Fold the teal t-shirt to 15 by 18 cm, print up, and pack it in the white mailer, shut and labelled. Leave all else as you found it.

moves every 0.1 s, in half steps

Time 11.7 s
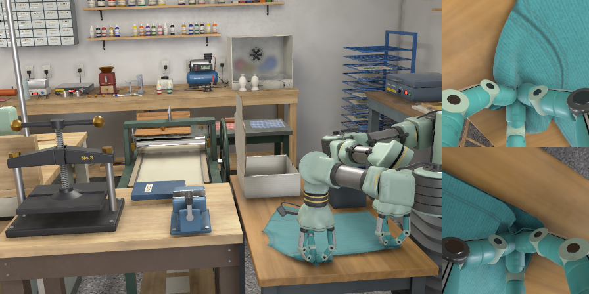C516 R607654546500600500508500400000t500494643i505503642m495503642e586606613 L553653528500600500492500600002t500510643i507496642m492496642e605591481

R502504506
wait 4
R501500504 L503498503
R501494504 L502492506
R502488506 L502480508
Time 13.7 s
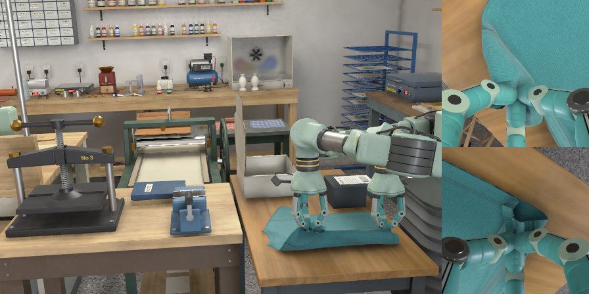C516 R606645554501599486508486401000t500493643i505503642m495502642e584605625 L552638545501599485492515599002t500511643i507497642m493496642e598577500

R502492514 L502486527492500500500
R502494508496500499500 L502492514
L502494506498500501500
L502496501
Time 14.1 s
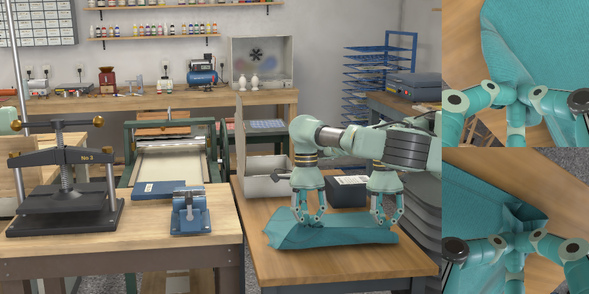C516 R606644555501599483508483402000t500493643i505503642m495502642e583607628 L552637547501598483492518598002t500511643i507497642m493496642e598575504

hold
hold
R501498504498500501500 L502498508498500501500
R502500508496500501500 L501500516496500499500
R500500515494500500500 L500502527492500500500
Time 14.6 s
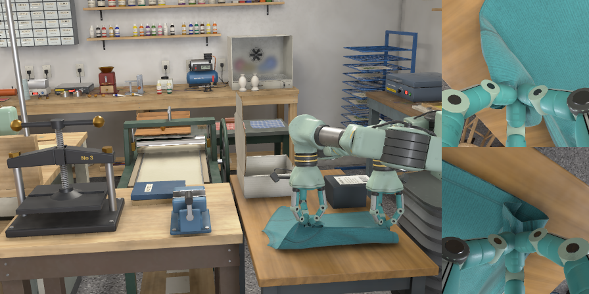C516 R606644555501598482508482402000t500493643i505503642m495502642e583607629 L552637548501598482492518598002t500511643i507497642m493496642e597575506

R503502522492500500500 L499504538489500499500
R502502527489500499500 L497506547487500500500
R502502527489500499500 L497508553485500498500
R499502525489500499500 L497510553485500500500
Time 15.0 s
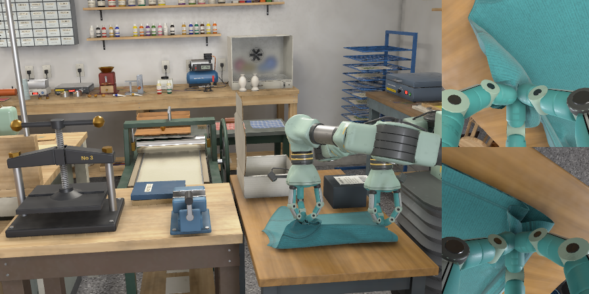C516 R606645559502597477508477403000t500493643i505503642m495502642e584611635 L551638555502597475492525596002t500510643i507497642m493496642e595575516

R501504525489500499500 L498510549487500500500
R501506523492500500500 L498514542490500501500
R502508520492500500500 L499518538492500500500
R501512518492500500500 L500526535492500500500
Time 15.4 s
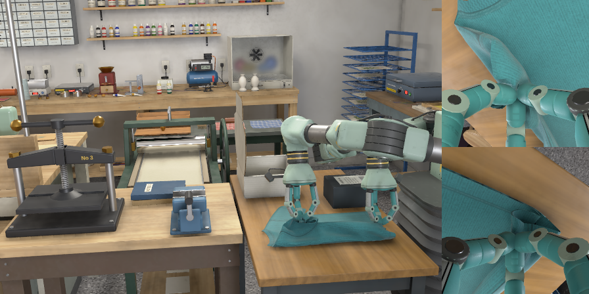C516 R605646563502596471508471405000t500493643i505503642m495502642e584614641 L550641563502595468492532594002t500510643i507497642m493496642e594576528

R503514518494500500500t500496503i504503504m496503505 L500528534494500500500
R504510513496500499500t500498503i503502504m497503505 L501522523
Ri501501504m498502504 L502510512
Rt500503501i498499501m502499501
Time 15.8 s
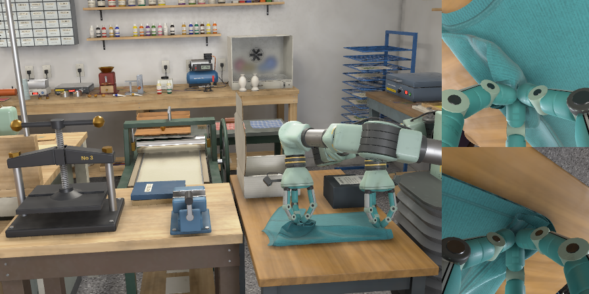C516 R605648566502595468508468406002t500491646i508504646m492505646e585618646 L549645567503594465492535593002t500510643i507497642m493496642e593579534

Rt500504500i496498500m504498500
Rt500505500i495497500m505497500
R502498499t500504498i494497497m505497497
Rt500505497i493496496m506496496
Rt500506497i493496496m507496496
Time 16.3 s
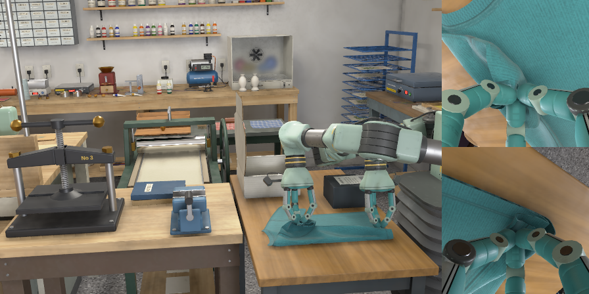C516 R606648566502595468508468406000t500493647i506504648m494504647e585618646 L549645567503594465492535593002t500510643i507497642m493496642e593579534

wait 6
R502496501502500501500 L502502499
R503492503504500501500t500505498 L503508503498500501500
R502488506509500502500 L502516506
R500484508513500500500 L503520510496500499500
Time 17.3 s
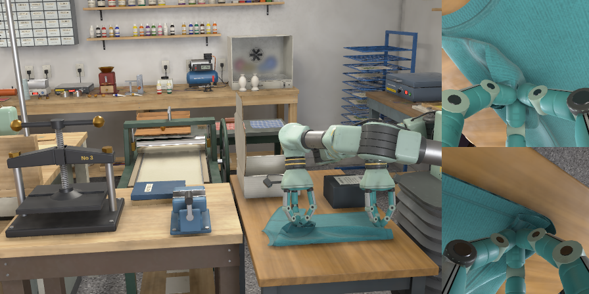C516 R606647566502596471508471405000t500493647i506504648m494504648e585616645 L549647568503593465492536593002t500510643i507497642m493496642e593580535

R502482512515500500500i494497496 L501520510
R502480512516500499500t500504498m506497497 L503516510t500480488i476513481
R502478514517500501500t500500498i498499497m502499497 L502508508t500488493i484509489m517509488
R500474513517500501500t500493499i504503499m495503499 L502502508t500503500i501499500m500499499
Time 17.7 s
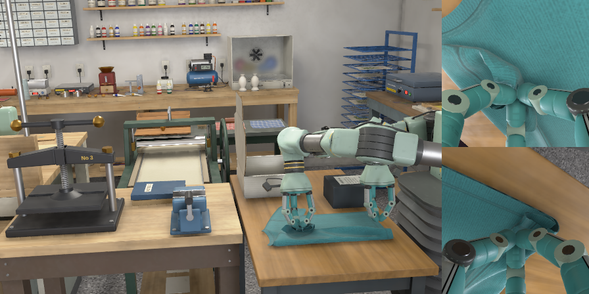C516 R605644569501598480508480402000t500492647i507504647m493504647e584610643 L549650569503593463492537593002t500511643i507496642m492496643e593582538

R500472513517500501500t500489500i509505500m491505500 L502498508t500514503i514491504m487492504
R498468513517500501500t500490500i509505500 L502498508t500516503i516490504m484490504
R496466516517500501500t500495500m494503500 L502498508t500512503i514491504m486491504
R494464516517500501500i503502500 L502498508t500504501i506496501m494496501
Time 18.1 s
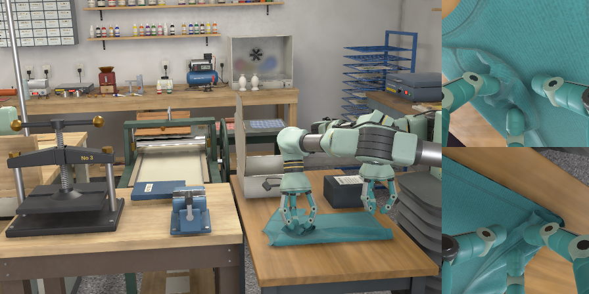C516 R604639572501600490508490401020t500482646i516509646m485509647e583601640 L549650571503593463492537593036t500526647i522487646m478487647e593583540

R496464514517500501500i501500500m499500500 L502498508i501499500
R497468511515500502500 L502498506
R498474509511500501500 L503498503
R498482507508500500500 L502498501
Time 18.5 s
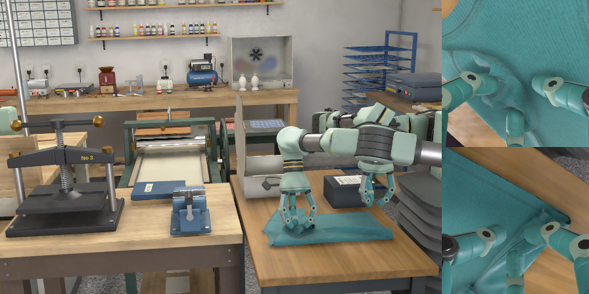C516 R603634574500600499508499400021t500482647i516509646m484509647e583593639 L549650572503593463492537593037t500526647i523487646m477487646e593583542

hold
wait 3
L504496499
R503498497
hold
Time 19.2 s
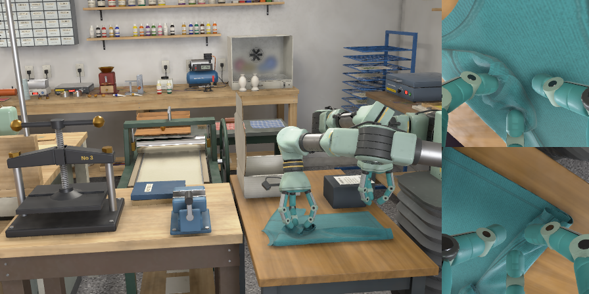C516 R603633575500600500508500400021t500482647i516509646m484509647e583592639 L549650572503593463492537593037t500526647i523487646m477487646e593583542

hold
hold
R501496502t500496500i503502500m496502500 L502492501t500502500i502499500m499499500
R499496504t500488500i510506500m490506500 L501486504504500501500
R495492510501502502500 L502474508509500502500
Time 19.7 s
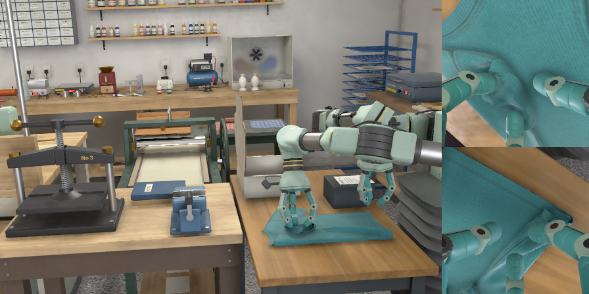C516 R603633575500600500508500400034t500474647i522512646m479512647e583592639 L548649573503593464492536593039t500528647i524486646m476486646e593583542

R492490515501504502500 L503466510513500502500m499500500
R487486521501506502500t500498500 L503462510515502502500
R483484526500508500500 L502462508515500502500
R478482532500510500500 L504462501513494502500
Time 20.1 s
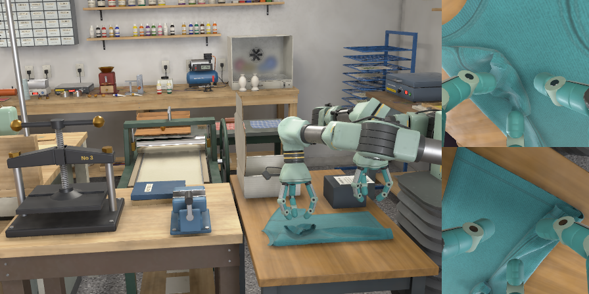C516 R600631579500600500504500400044t500470647i526515646m474515647e583590643 L548643575502596472492528596040t500528647i524486646m476486646e594579538

R476482537500510500500 L507462494509488502500
R474480539500512500500 L511462488509482502500
R473478542500512500500 L515462481509478503500
R471476542500512500500 L520460475509474503500
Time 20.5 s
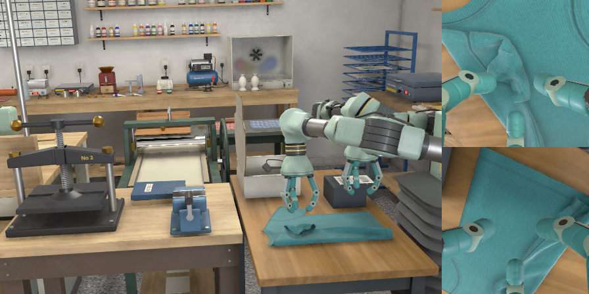C516 R595628586500600500497500400044t500470647i526515646m474515647e584588651 L550637573503598478481522596040t500528647i524486646m476486646e594576533

R470476545500512500500 L524458470510472505500
R470474545501512502500 L528458467509470503500
R468474547501514502500 L528458462510470505500
R468474547501514502500 L530458460510470505500
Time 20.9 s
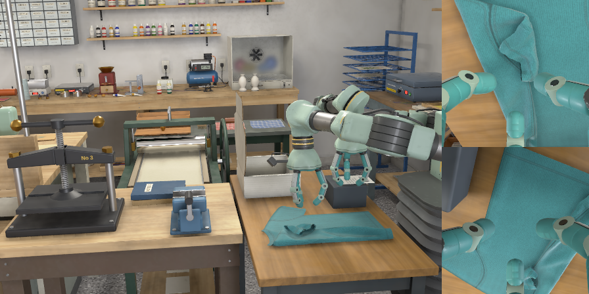C516 R589624593499600500490500401044t500470647i526515646m474515647e587585659 L554630568503599484464516592040t500528647i524486646m476486646e595572522

R468476547502514499500 L531458457512470505500
R470476545502512499500 L533460457511468503500
R469476543500512500500 L533460457511470503500e511500434
R472476540500512500500 L532462459509470503500
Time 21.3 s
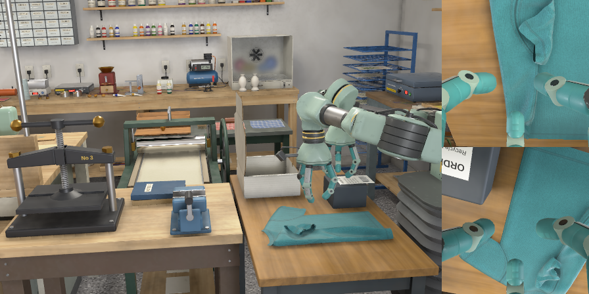C516 R583620601500600500482500402044t500470647i526515646m474515647e590582667 L559623561502600491448508585040t500528647i524486646m476486646e598570509

R474478539501512502500 L530466460509472503500
R477480536501510502500 L529470464509474503500
R478482532501508502500 L525472465507478502500
R483484526500506500500 L522474470507482502500
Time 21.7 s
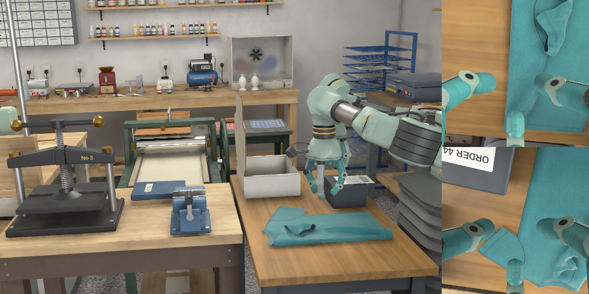C516 R578617607499600500476500403044t500470647i526515646m474515647e592579672 L564618555501600497435503576040t500528647i524486646m476486646e601570499

R485486521500506500500 L520478475505484503500
R490490516 L516484483504488501500
R495492510500504500500 L511488488502492501500
R500496506
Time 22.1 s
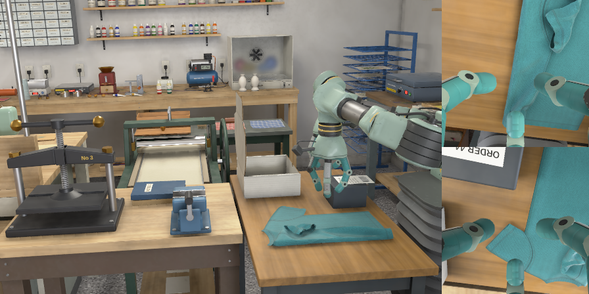C516 R576616610500600500474500403044t500470647i526515646m474515647e594578675 L566616552500600499430501572040t500528647i524486646m476486646e603569494

hold
L504498499
R502498499
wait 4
L503498497
hold
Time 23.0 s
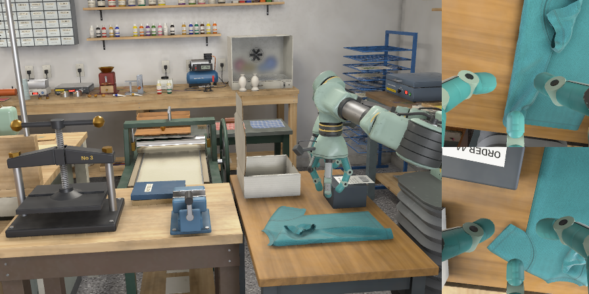C516 R576616610500600500473500404044t500470647i526515646m474515647e594578675 L566616552500600499430500571040t500528647i524486646m476486646e603569493

hold
L502498499
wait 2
L502498499500498500500t500495500i496502500m504502500
L502500499502496499500
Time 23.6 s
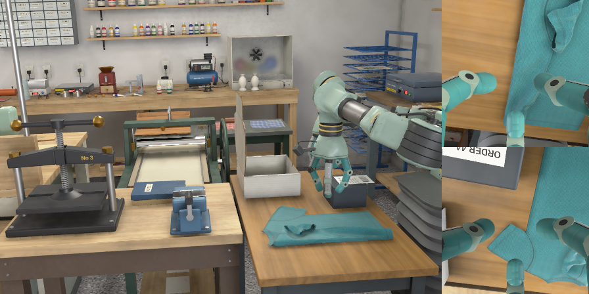C516 R576616610500600500473500404044t500470647i526515646m474515647e594578675 L566616551500600499430500571039t500527647i524486646m476486646e603569493

L500502500503490497500i496502500
L498504501503486497500t500497499i496503499m504503499
L496508499505482496500t500491496i490507495m511507495
L496510499507478496500t500501500i500500501m500500501
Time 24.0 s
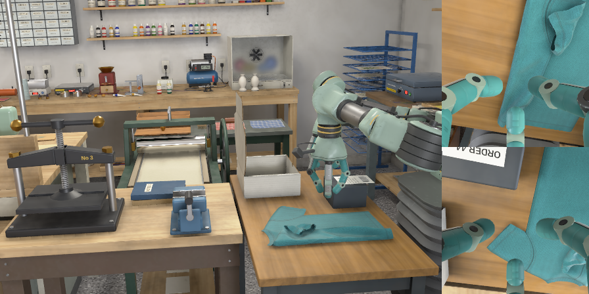C516 R576616610500600500473500404044t500470647i526515646m474515647e594578675 L566617551502600501425500566024t500520645i517490645m483491645e603571493

L494512500509474495500t500503502i503498502m497498502
L494512500509470495500m495497502
L492516500508466493500t500501501
L491518498510462493500
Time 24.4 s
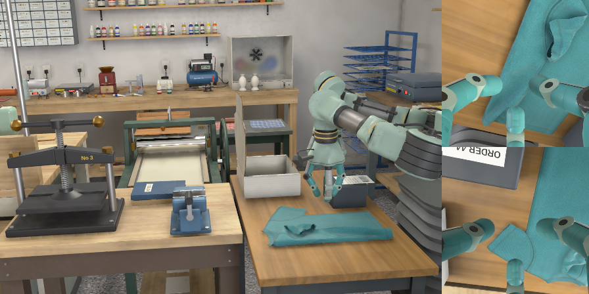C516 R576616610500600500473500404044t500470647i526515646m474515647e594578675 L564620552504600507415500552030t500523647i520489647m480489646e602575492

L489518499510460493500
L489520499512458492500
L489520499512458492500
L489522499512456492500
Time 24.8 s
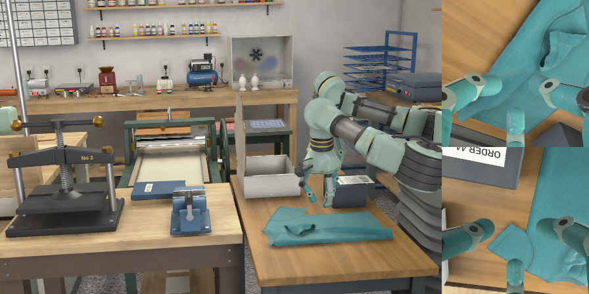C516 R576616610500600500473500404044t500470647i526515646m474515647e594578675 L562623552506599515405501530030t500523647i520488647m480489646e601581490

L489524499512456492500
L487524500512456490500
L487526500514456490500
L490526501514454492500
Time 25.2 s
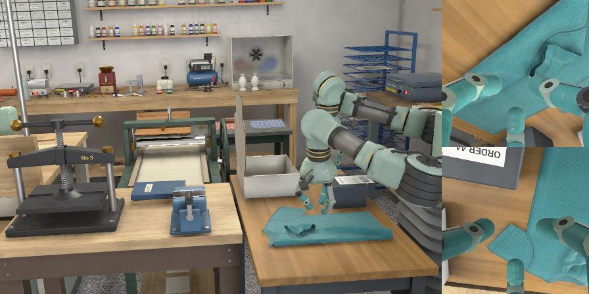C516 R576616610500600500473500404044t500470647i526515646m474515647e594578675 L559628552506597524400506504030t500523647i520488647m480489646e601589488

L490526501512456492500e501554489
L490526501512456492500
L490526501512458492500
L490526501510460493500
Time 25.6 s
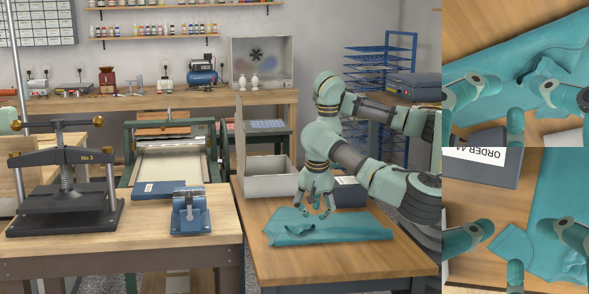C516 R576616610500600500473500404044t500470647i526515646m474515647e594578675 L557633552504594533403511478030t500523647i520488647m480489646e602598485

L492526500510464493500
L492524502508466493500
L494524502508470493500
L492524502507474496500
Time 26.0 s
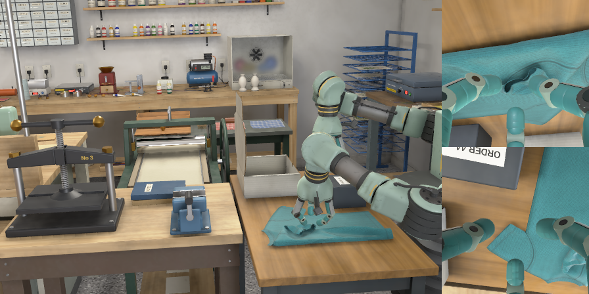C516 R576616610500600500473500404044t500470647i526515646m474515647e594578675 L555637553500592538410517459030t500523647i520488647m480489646e603604483

L494522502507478496500
L494522502506480498500
L497520503504486499500
L499520502502490499500
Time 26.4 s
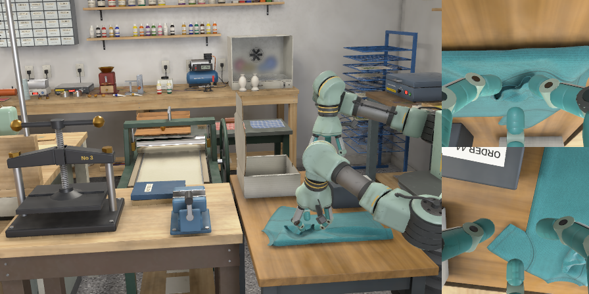C516 R576616610500600500473500404044t500470647i526515646m474515647e594578675 L554642553497591541416520449030t500523647i520488647m480489646e604609483

L501518504
L502518506
L500518508
L501520510
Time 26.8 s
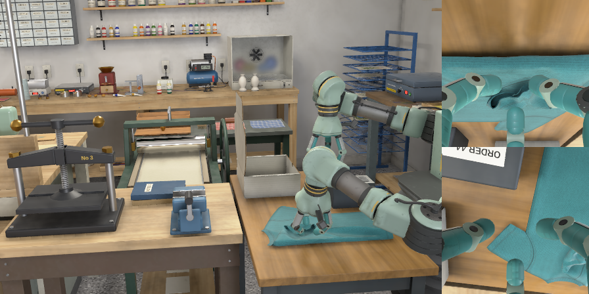C516 R576616610500600500473500404044t500470647i526515646m474515647e594578675 L553645554496591542417521448030t500523647i520488647m480489646e604612483

L502520512
L502518514
L502512514
L503508516
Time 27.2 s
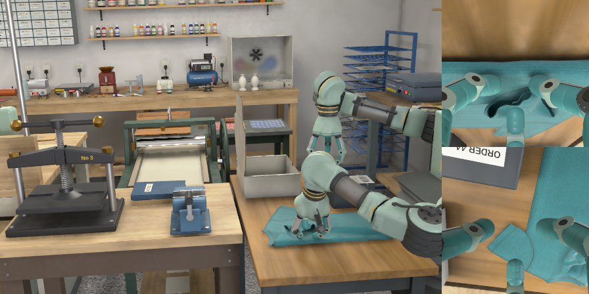C516 R576616610500600500473500404044t500470647i526515646m474515647e594578675 L553649556496591542417521448030t500523647i520488647m480489646e604614484

L501504516
L501500518
L499498519
L500498521
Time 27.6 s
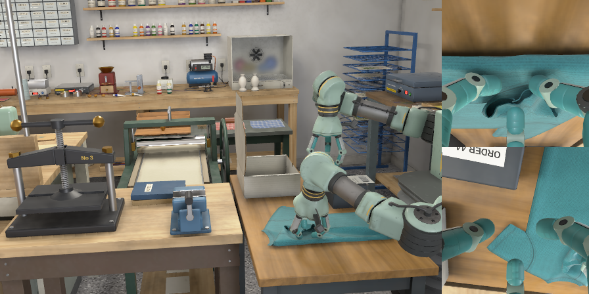C516 R576616610500600500473500404044t500470647i526515646m474515647e594578675 L553649559496591542417521448030t500523647i520488647m480489646e603615487

L501498523
L501498525
L502496527
L500498527
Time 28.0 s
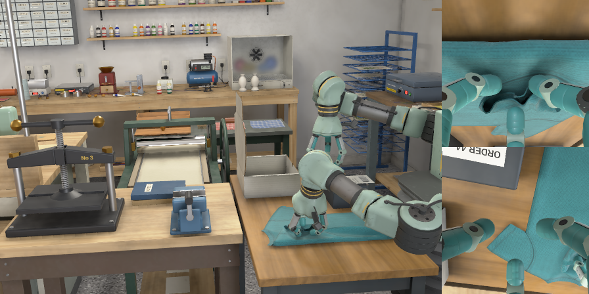C516 R576616610500600500473500404044t500470647i526515646m474515647e594578675 L552650563496591542417521448030t500523647i520488647m480489646e602615490

L500496529
L500498527
L500496527
L500498527
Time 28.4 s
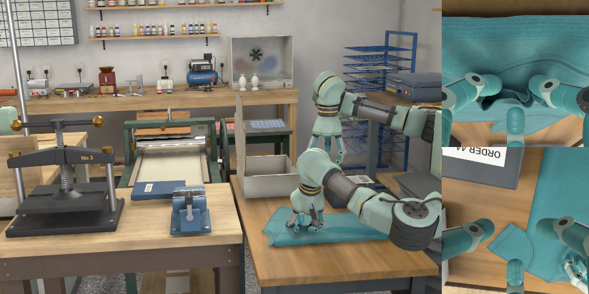C516 R576616610500600500473500404044t500470647i526515646m474515647e594578675 L552650568496591542417521448030t500523647i520488647m480489646e600615493

L500498527
L500498527
L500498527
L500498527
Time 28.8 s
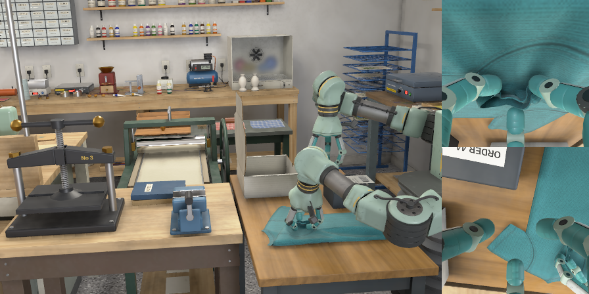C516 R576616610500600500473500404044t500470647i526515646m474515647e594578675 L551650573496591542417521448030t500523647i520488647m480489646e598615497

L500498527
L500498527
L498498528
L500498527
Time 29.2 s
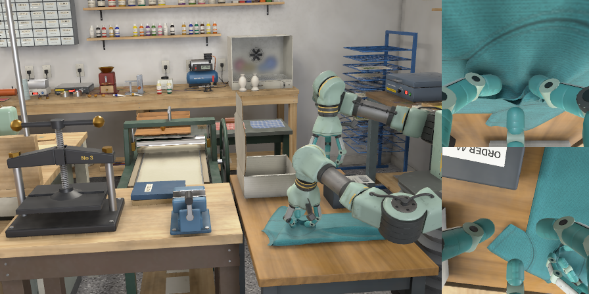C516 R576616610500600500473500404044t500470647i526515646m474515647e594578675 L551650578496591542417521448030t500523647i520488647m480489646e597615501

L500498527
L501498525
L501498523
L500496521
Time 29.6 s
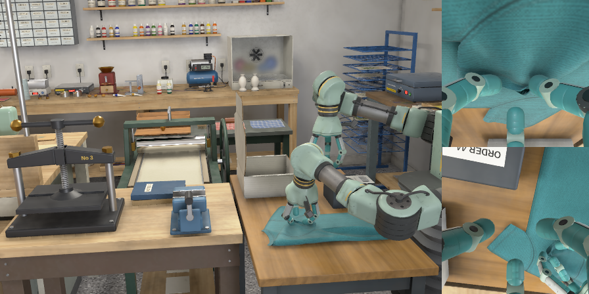C516 R576616610500600500473500404044t500470647i526515646m474515647e594578675 L550650582496591542417521448030t500523647i520488647m480489646e596614505

L500492521
L502488520
L501482518
L501476516
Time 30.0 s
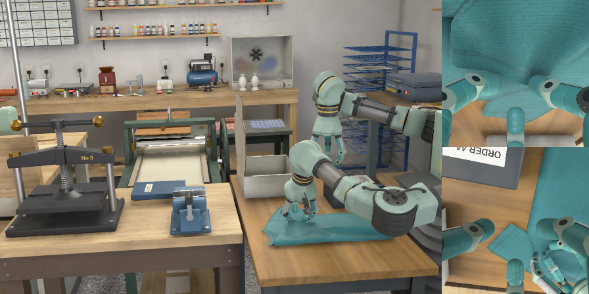C516 R576616610500600500473500404044t500470647i526515646m474515647e594578675 L550649586496591542417521448030t500523647i520488647m480489646e595613508

L501472516
L502472514e494490521
L503476510
L502482506
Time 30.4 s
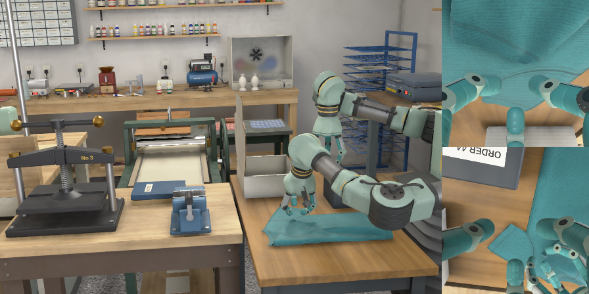C516 R576616610500600500473500404044t500470647i526515646m474515647e594578675 L550645589496591542417521448030t500523647i520488647m480489646e594611511

L501486504
hold
hold
hold
R500498500500498500500m501499500 L505498496500498500500t500504500i503498500m497498500
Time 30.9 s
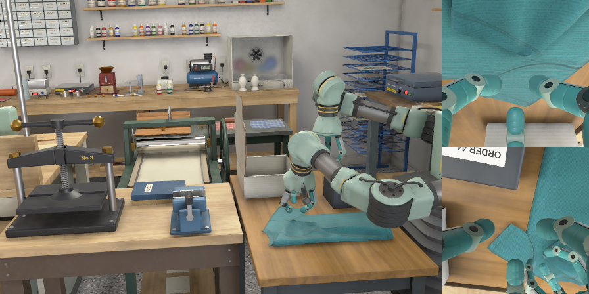C516 R576616610500600500473500404044t500470647i526515646m474515647e594578675 L550643589496591542417521448030t500523647i520488647m480489646e593610512

R496498501500496500500t500505498i494496498m507496497 L508496493499496498500t500507500i506497500m494496500
R489500505501492502500t500502500i498499500m501499500 L515494487497494497500
R484502509501488502500t500506498i492496497m508496497 L522490483497490497500
R478504511500482500500t500499501i501501501m498501501 L529488479494488495500
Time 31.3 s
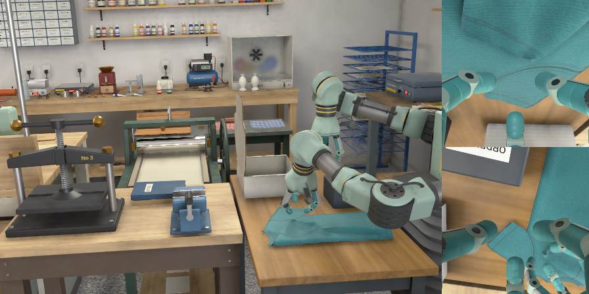C516 R574616611499600500477500403035t500473646i522513645m478512646e594578675 L551643588496591540419521445043t500530647i525486647m475485646e594610510

R474504512500478500500m497502501 L532486476494484493500
R469506514502474499500 L537484472491482492500
R467508516501472502500 L541484471489480493500
R463510517500470500500 L545484470489478493500
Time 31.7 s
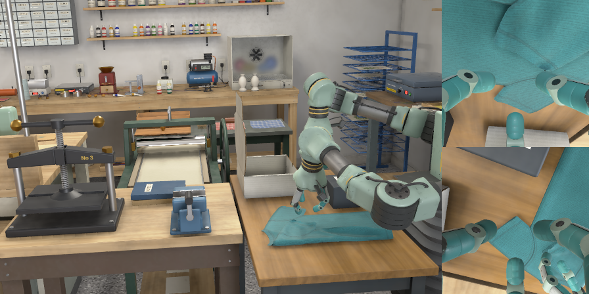C516 R569618614500600500492500400039t500472647i524514646m476514646e595577676 L557641583496593536426521436044t500530647i526485647m474485646e595608505

R463510517500470500500 L545486470489476491500
R463510517500468500500 L548486471489474491500
R463512515501468502500 L548486473489474491500
R467512514501466502500 L547486475489476491500
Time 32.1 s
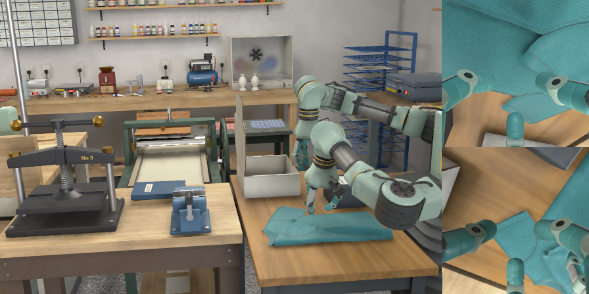C516 R562620617500600500511500401040t500472647i524514646m476514646e595577677 L565639578496596529438520424044t500530647i526485647m474485646e596606501

R468512512501466502500 L547488477488476489500
R471512509501468502500 L545490482488476489500
R475512506501470502500 L545492489489476491500
R480514502500470500500 L541494496489478493500
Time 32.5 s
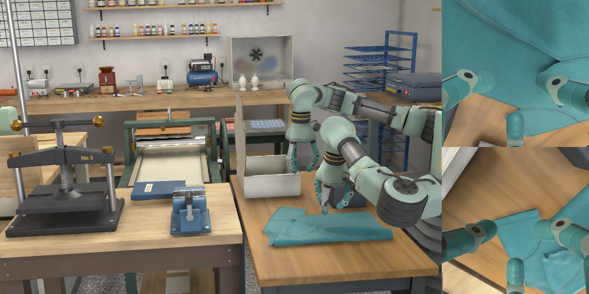C516 R557623618499600500530500405040t500472647i524514646m476514646e595577676 L573637575498597522451518415044t500530647i526485647m474485646e596604500

R483514499500470500500 L540498502490478495500
R486516494500468500500 L543500510491476497500
R485518492501468502500 L546502513491472497500
R484520488501464502500 L546504520491470497500
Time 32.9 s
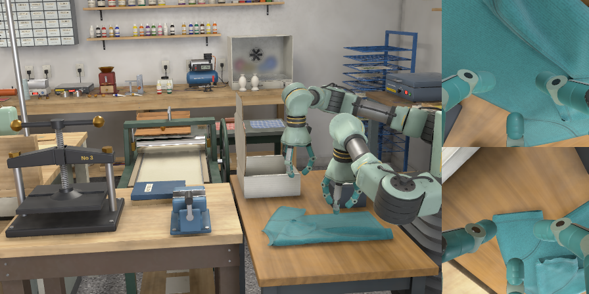C516 R553626618500600500547500412040t500472647i524514646m476514646e594578675 L580637576497599516465514408044t500530647i526485647m474485646e595604503

R486522488500464500500 L547504523491470497500
R485524486500462500500 L548506527490470495500
R487526485500462500500 L547506530488470495500
R486526481501462502500 L545508532488472495500e490494551
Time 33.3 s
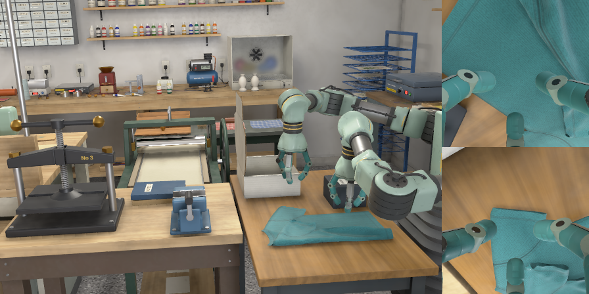C516 R550630616500600500566500425040t500472647i524514646m476514646e592580672 L587639581498599510483509402044t500530647i526485647m474485646e593604509

R488526481500464500500 L544508535491472497500e492494548
R488526481500464500500 L544510535491474497500e494502548
R490528482500466500500 L540510534493476498500e496506547
R490526482501470502500 L535510533493480498500e497510551
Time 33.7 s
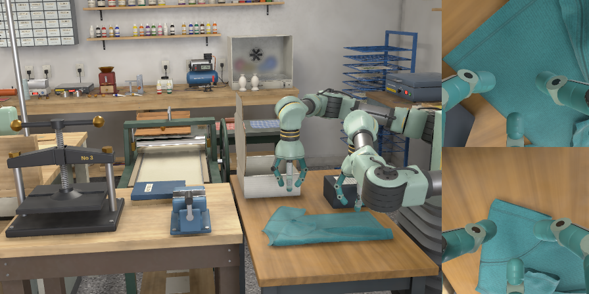C516 R548635613500600500581500441040t500472647i524514646m476514646e590581669 L594641587499600504499504400044t500530647i526485647m474485646e592603519

R491528484501474502500 L530510531495484497500e498510542
R493526483500476500500 L526510530495488497500
R495522485500480500500 L520508525498492499500
R498520488500486500500 L517510522
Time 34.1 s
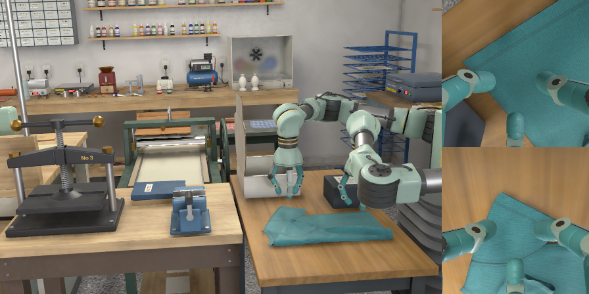C516 R546640610500600500589500453040t500472647i524514646m476514646e589584666 L598643592500600500507500400044t500530647i526485647m474485646e591604526

R500520492501490502500 L513510521500498500500
R500520494 L511512522
R501520496 L509514522
R503520495 L508514520
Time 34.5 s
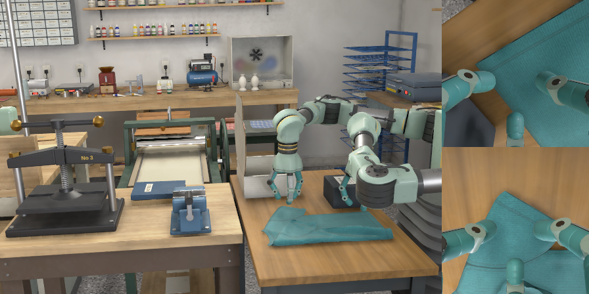C516 R546644609499600500591501458040t500472647i524514646m476514646e588586666 L600645596500600500508500400044t500530647i526485647m474485646e591606530

R503518497 L507512517
R503514497 L506510513
R503508497 L505506509
hold
